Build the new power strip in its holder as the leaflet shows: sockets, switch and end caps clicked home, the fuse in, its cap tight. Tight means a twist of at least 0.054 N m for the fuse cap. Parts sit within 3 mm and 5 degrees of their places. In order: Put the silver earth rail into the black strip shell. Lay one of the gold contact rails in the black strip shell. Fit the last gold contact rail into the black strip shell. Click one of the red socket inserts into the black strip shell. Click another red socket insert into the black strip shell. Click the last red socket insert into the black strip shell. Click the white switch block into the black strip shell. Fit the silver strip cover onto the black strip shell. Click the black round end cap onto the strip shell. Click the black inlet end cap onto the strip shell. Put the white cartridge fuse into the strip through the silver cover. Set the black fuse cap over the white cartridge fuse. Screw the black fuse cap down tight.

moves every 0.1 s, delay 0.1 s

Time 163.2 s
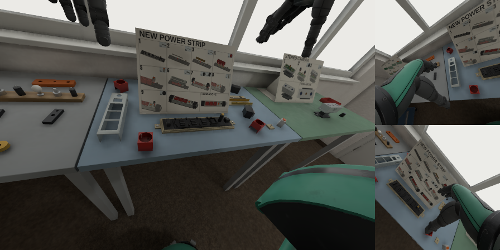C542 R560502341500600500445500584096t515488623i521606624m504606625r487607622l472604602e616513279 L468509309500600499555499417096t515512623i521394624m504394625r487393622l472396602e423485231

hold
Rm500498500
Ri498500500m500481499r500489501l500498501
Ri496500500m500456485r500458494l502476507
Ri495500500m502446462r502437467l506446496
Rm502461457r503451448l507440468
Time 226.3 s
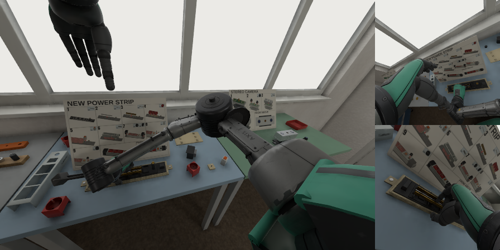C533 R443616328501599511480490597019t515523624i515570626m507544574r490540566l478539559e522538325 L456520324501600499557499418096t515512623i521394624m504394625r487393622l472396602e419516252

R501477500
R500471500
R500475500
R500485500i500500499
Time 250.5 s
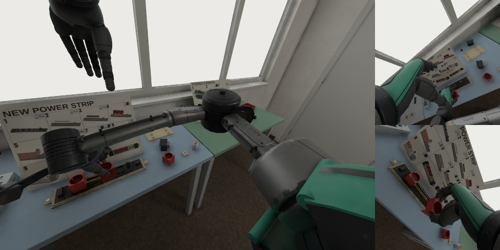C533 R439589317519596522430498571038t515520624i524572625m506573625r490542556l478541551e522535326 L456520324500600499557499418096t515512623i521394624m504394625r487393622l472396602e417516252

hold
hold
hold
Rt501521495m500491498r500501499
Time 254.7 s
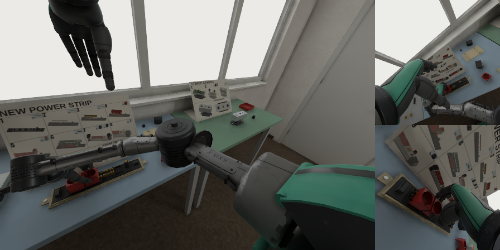C533 R416611324527594521448496585038t516520624i524572625m506573625r490543556l478541551e499550309 L456520324501600499557499418096t515512623i521394624m504394625r487393622l472396602e419516252

R500507500e502512498
R501509500e502512498
R501511500
R501513500
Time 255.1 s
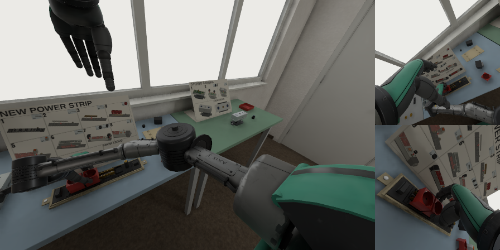C533 R415612325527594521448496585038t513520624i523572625m505573625r490543556l478541551e499554308 L456520324500600499557499418096t515512623i521394624m504394625r487393622l472396602e418516252

R501513500
Rt505521496
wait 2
R501504500t503511498i500494499m500495499
R501500500t499500500i500499500m500499500
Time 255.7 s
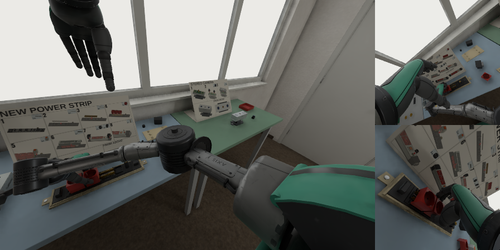C533 R415613325527594522448495585037t512520624i523572625m505573625r490543556l478541551e499554308 L456520325501600499557499418096t515512623i521394624m504394625r487393622l472396602e418516252

R501496500t500499500i500501500m500501500
R501493499t500499500i500501500m500501500
Rt500499500i500502500m500502500
R502493500t500498500i500503500m500502500
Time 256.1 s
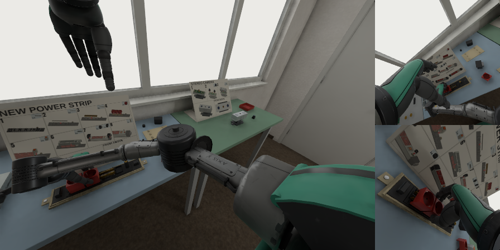C533 R416612324527594521448496585042t512518624i524574626m505575625r490543556l478541551e500554308 L456520324501600499557499418096t515512623i521394624m504394625r487393622l472396602e419516251

R507483503499499501500t501493500i500509500m500507500r500499504l500499503
R514471507498497502500t502495500i500507500
R529472515497494504500i500504500m501504500r500498507l501498506
R544481520496492504500l501499503e556491536
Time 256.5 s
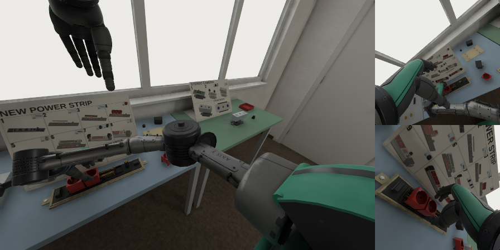C533 R420603326524595520445496584054t514512624i524582626m506582625r490542559l478540553e508550316 L456520324501600499557499418096t515512623i521394624m504394625r487393622l472396602e419516252

R553489524495492505500r500500503e567493534
R554493524495492505500t501500500r500500502l500500502e570495527
R554496524494492504500r500500502l500499502
R553498524494491504500r500500502l501499502
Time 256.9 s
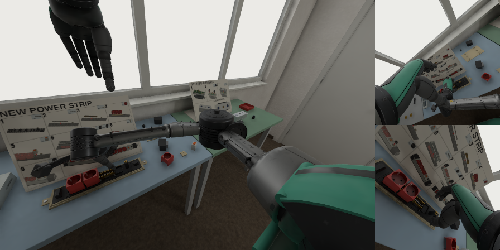C533 R437599334516597518437496578055t514512624i524582626m506582625r490541564l479539557e528549326 L456520324501600499557499418096t515512623i521394624m504394625r487393622l472396602e419516251

R553500525494491504500l501500502
R553502525494492504500r500500501
R553503525494492504500e566492491
R552505524494492504500
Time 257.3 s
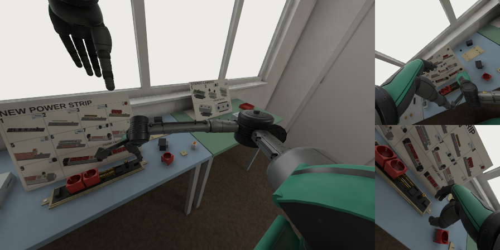C533 R460599345508599511427498569055t515512624i524582626m506582625r490541566l479539559e564547327 L456520324501600499557499418096t515512623i521394624m504394625r487393622l472396602e419516251

R551508524494491504500
R549512523494492504500
R540515520495493504500
R529517514495495502500
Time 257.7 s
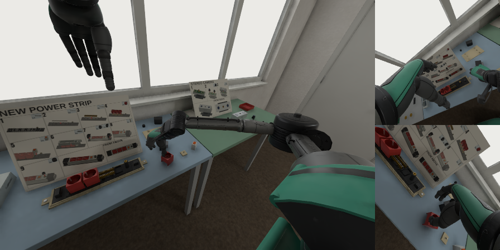C533 R478602354502600505420498560055t515512624i524582626m506582625r490540566l479539560e581545321 L456520324501600499557499418096t515512623i521394624m504394625r487393622l472396602e419516252

R515512508497497501500
R505505503
hold
hold
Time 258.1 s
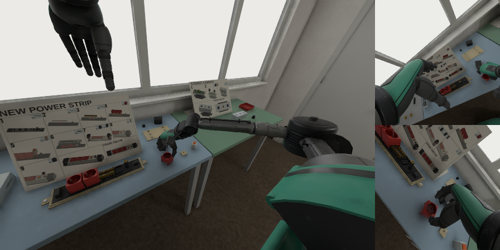C533 R486607357499600501417499556055t515512624i524582626m506582625r490540566l479539560e587545318 L456520324501600499557499418096t515512623i521394624m504394625r487393622l472396602e419516251

hold
R500509499
R500518498499499499500
R500520498
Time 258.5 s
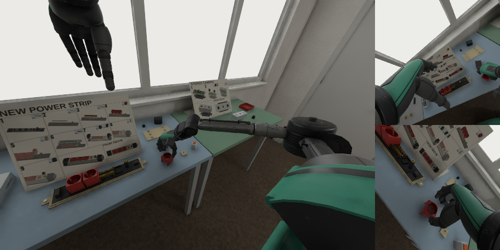C533 R486609357500600501417499556055t515512624i524582626m506582625r490540566l479539560e586546318 L456520324501600499557499418096t515512623i521394624m504394625r487393622l472396602e419516252

R500515499
hold
R500503500
hold
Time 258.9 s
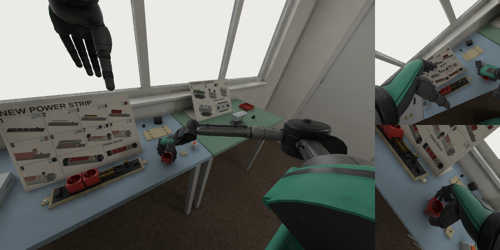C533 R486615357500600500417500556055t515512624i524582626m506582625r490540566l479539560e585547318 L456520324501600499557499418096t515512623i521394624m504394625r487393622l472396602e419516252

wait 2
Rt500505500i500495499m500495500
Ri500495499
Rt500505500i500495500m500495500
Rt500504500i500496500m500495500
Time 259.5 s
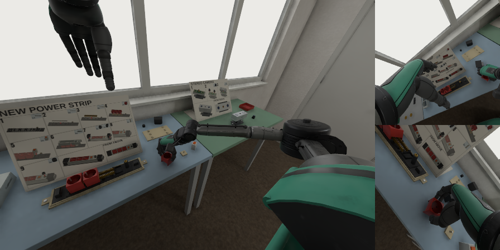C533 R486615357500600500417500556046t515516624i524577625m506577625r490540566l479539560e585547318 L456520324501600499557499418096t515512623i521394624m504394625r487393622l472396602e419516252

Rt500504500i500496500m500495500
Ri500496500m500495500
Rt500499500i500496500m500501500
Rt500504499i500499500m500498499
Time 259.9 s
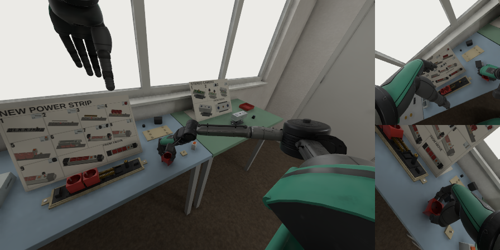C533 R486615357500600500417500556041t515518624i524574625m506573625r490540566l479539560e585547318 L456520324501600499557499418096t515512623i521394624m504394625r487393622l472396602e419516252

Rt501514498i499496499m500494498r500500497l500500498
Rt502522496i499493499m500490498
Ri499491498m499490497r500500497l501500497
Rt501521495i499489498m499488497r500500497
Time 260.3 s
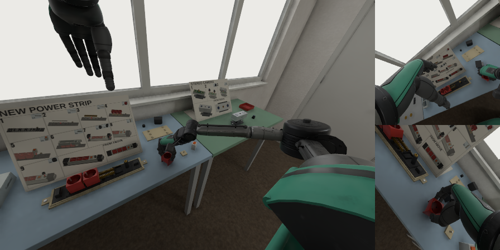C533 R486615357500600500417500556038t515521624i524574625m506573625r490540563l479539557e585547318 L456520324501600499557499418096t515512623i521394624m504394625r487393622l472396602e419516252

Rl501501497
Rr500500497
Rl500500498
R499498499r500501497l500500498
R492487496500502501500
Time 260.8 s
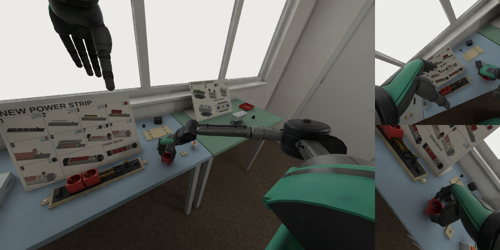C533 R486615357500600500417500556038t515520624i524573625m506573625r490540560l479540554e585547318 L456520324501600499557499418096t515512623i521394624m504394625r487393622l472396602e419516252

R483474492500504501500
R471469488499507501500r500501498l500501499e481494511
R462472484498508501500
R456476481499508501500
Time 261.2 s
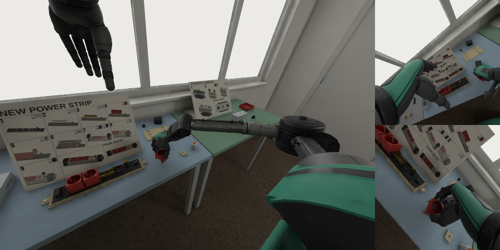C533 R478605353499600499421499561038t515520624i524573625m506573625r490542557l479540552e582546320 L456520324501600499557499418096t515512623i521394624m504394625r487393622l472396602e419516252

R455479480499508501500r499501499l500501499
R454481480499508501500
R453483480499508501500
R452485480499508501500e451499509
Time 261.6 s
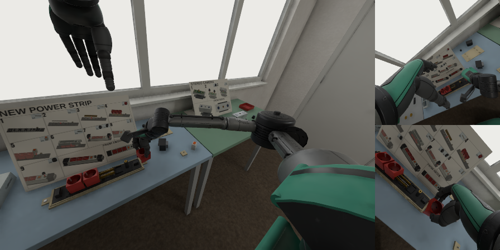C533 R457596344497600497429499571038t515520624i524573625m506573625r489543556l478542551e562547327 L456520324501600499557499418096t515512623i521394624m504394625r487393622l472396602e419516252

R452489480499508501500e450498506
R452493479499508502500e449500502
R453499479499508502500e450503498
R458512482499508502500
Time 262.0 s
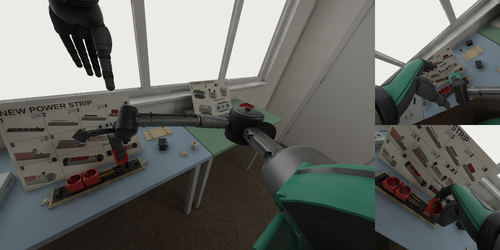C533 R439593337494600496437500578038t515520624i524573625m506573625r489543556l478542551e546547329 L456520324501600499557499418096t515512623i521394624m504394625r487393622l472396602e419516252

R467525485500508502500
R482532491500505501500
R494530496
R500520500
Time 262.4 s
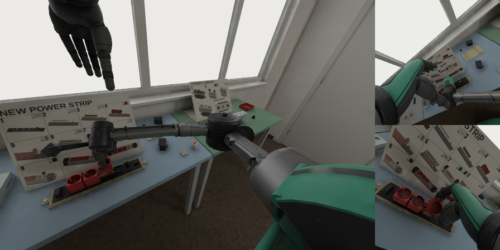C533 R428603332493600495444500583038t515520624i524573625m506573625r489543556l478542551e531551326 L456520324501600499557499418096t515512623i521394624m504394625r487393622l472396602e419516252

hold
hold
hold
hold
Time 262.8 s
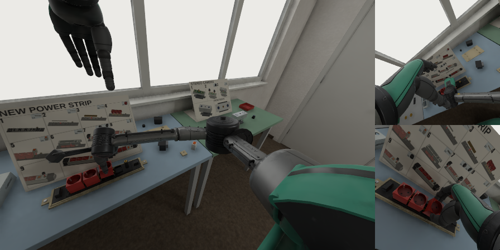C533 R428606332492600496444499583038t515520624i524573625m506573625r489543556l478542551e531554325 L456520324501600499557499418096t515512623i521394624m504394625r487393622l472396602e419516252

hold
R501499500
R501499500
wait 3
R499501500
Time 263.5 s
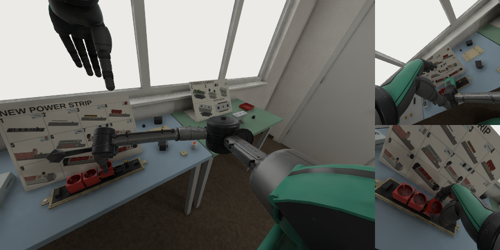C533 R428606332492600496444499583038t515520624i524573625m506573625r489543556l478542551e531554325 L456520324501600499557499418096t515512623i521394624m504394625r487393622l472396602e419516252

R497503499501500501500
R496504498
R498504499
R500504499
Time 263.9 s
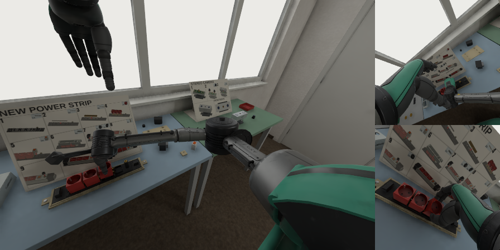C533 R427608332492600497444498583038t515520624i524573625m506573625r489543556l478542551e530555325 L456520324501600499557499418096t515512623i521394624m504394625r487393622l472396602e419516252

R502503500501500500500
R502501499503500500500
R501500497507500499500
R499501495510500498500
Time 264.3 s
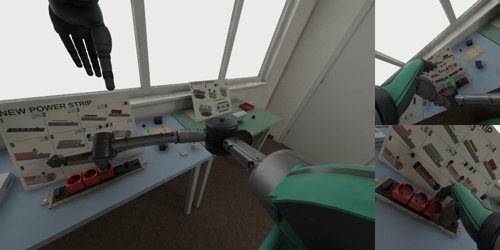C533 R428609332492600499444496583038t515520624i524573625m506573625r489543556l478542551e530555325 L456520324501600499557499418096t515512623i521394624m504394625r487393622l472396602e419516251

R498501497508500498500
R498501500
R498501502498500497500t500521495e494495499
R498502502495500496500
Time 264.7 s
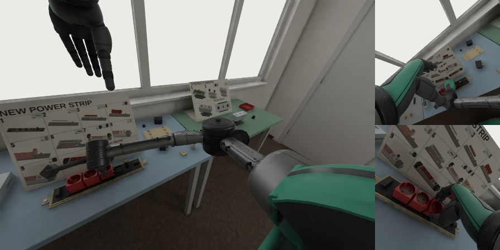C533 R427609331494600508444490582038t515520624i524573625m506573625r489543556l478542551e528555324 L456520324501600499557499418096t515512623i521394624m504394625r487393622l472396602e419516252

R498502502495500496500
R499502501497500498500
R500501500
hold
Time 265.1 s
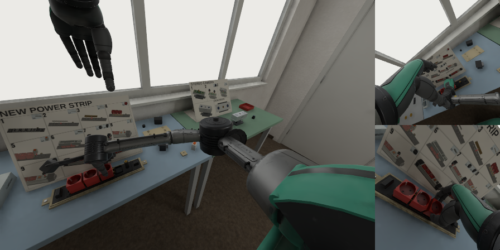C533 R426610332499600502443497582038t514520624i524573625m506573625r489543556l478542551e526554324 L456520324501600499557499418096t515512623i521394624m504394625r487393622l472396602e419516252

hold
R500503500
R500505500
R501508500
R501510500
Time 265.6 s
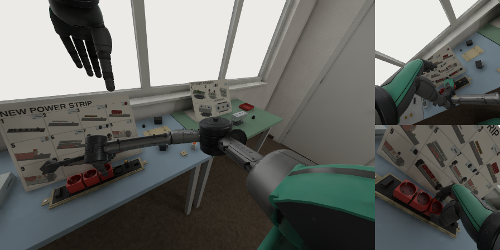C533 R426611332498600502443497582038t514520624i524573625m506573625r489543556l478542551e526555324 L456520324501600499557499418096t515512623i521394624m504394625r487393622l472396602e419516252

R501512500
R501514500499500499500
hold
R501511500
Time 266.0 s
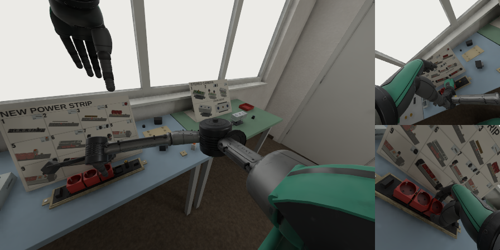C533 R426612332498600502443497582037t514520624i524573625m506572625r489543556l478542551e525555324 L456520325500600499557499418096t515512623i521394624m504394625r487393622l472396602e418516252

Rt503521495
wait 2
R501506500t501511498i500495499m500495498
R501501500t499500500i500500501m500499500
R501498500t500499500i500501500m500501500
R501494500t500499500i500501500m500501500
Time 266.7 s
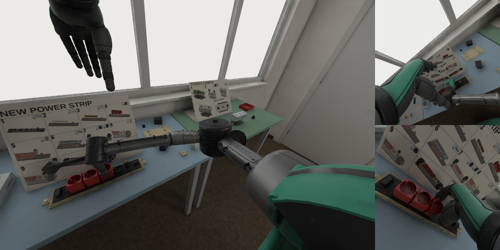C533 R426612332498600502443498582039t514519624i524573625m506573625r489543556l478542551e526555324 L456520324501600499557499418096t515512623i521394624m504394625r487393622l472396602e419516252

Rt500498500i500502499m500502500
R501493500t500498500i500503500m500502500
R506484502500503500500t500494500i500506500m500507500r500499502l501498502
R513473507500505500500t501495500r500498506l501497503e510486506
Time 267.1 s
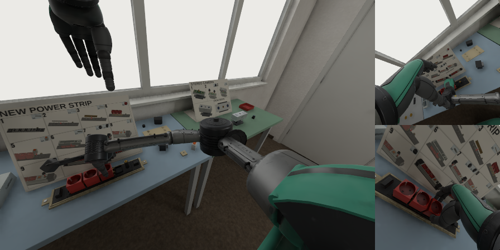C533 R427610332499600501443498582044t514517624i524576625m506576625r489543556l478542551e526555324 L456520324501600499557499418096t515512623i521394624m504394625r487393622l472396602e419516252

R527474515500509500500i500504500l500499505e521486509
R539482521500512500500l500500503e530490509
R546490525500514499500r500500502l500500502e536495508
R547492527499514499500r500500502l501500502e537495505
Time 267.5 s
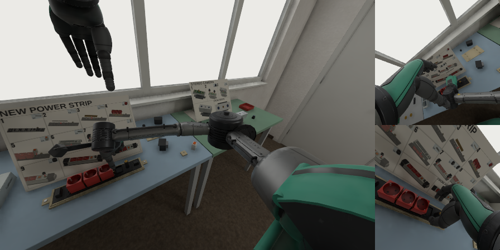C533 R436601337498600502453498588055t515512624i524581625m506582625r490541562l478540556e534550327 L456520324501600499557499418096t515512623i521394624m504394625r487393622l472396602e419516252

R548495527499514499500e538496503
R548496526500514500500r500500502l501500502e538496501
R548499525500514500500r500500502l500500502e537497500
R548499526499515499500e535497498
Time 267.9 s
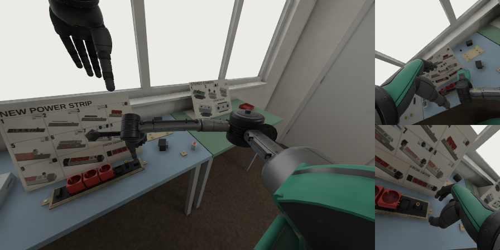C533 R456599348499600502471498596055t515512624i524582625m506582625r490541564l479539558e549549328 L456520325501600499557499418096t515512623i521394624m504394625r487393622l472396602e419516252

R548499527499514499500e534497496
R547499526500514500500e533496494
R548502526500514500500e531495493
R548502526500514499500
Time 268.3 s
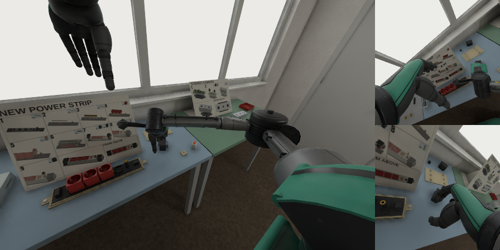C533 R475598358499600501491499600055t515512624i524582625m506582625r490541566l478539559e564547327 L456520324501600499557499418096t515512623i521394624m504394625r487393622l472396602e419516251

R548503526500514499500
R548504526500514500500
R547504526500514500500
R547505526499514500500
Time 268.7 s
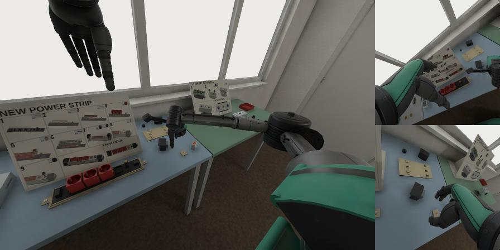C533 R495599369499600501511499599055t515512624i524582625m506582625r490541566l478539559e576546323 L456520324501600499557499418096t515512623i521394624m504394625r487393622l472396602e419516252

R546508525499514500500
R545510525500514500500
R537514520500512500500
R527515515500509500500
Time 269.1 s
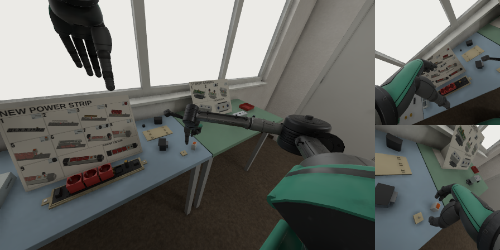C533 R514602380499600500530500595055t515512624i524582625m506582625r490541566l478539559e584545319 L456520324501600499557499418096t515512623i521394624m504394625r487393622l472396602e419516252

R514511507500505499500
hold
hold
hold
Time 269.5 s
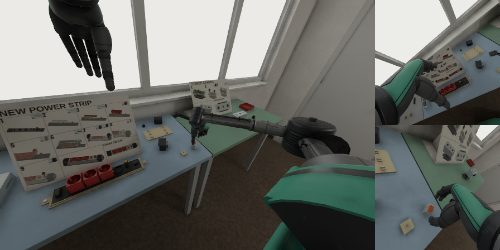C533 R521607383499600500538500592055t515512624i524582625m506582625r490541566l478539559e586546318 L456520324501600499557499418096t515512623i521394624m504394625r487393622l472396602e419516251

hold
R499510500t500503500i500497500m500498500e499499501
R498520500501499501500t500506500i500495500m500495500
R498522500i500495500
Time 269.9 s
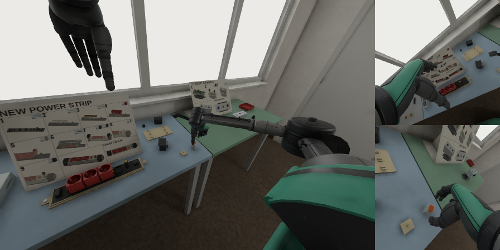C533 R521608383500600501538500592054t515512624i524581625m506581625r490541566l478539559e586546318 L456520324501600499557499418096t515512623i521394624m504394625r487393622l472396602e419516252

R500516500t500500501i499500500m500499500
R500508500t500505500i499497500m500498500
Rt500501500i500498500
Rt500506499i500497500m500497500
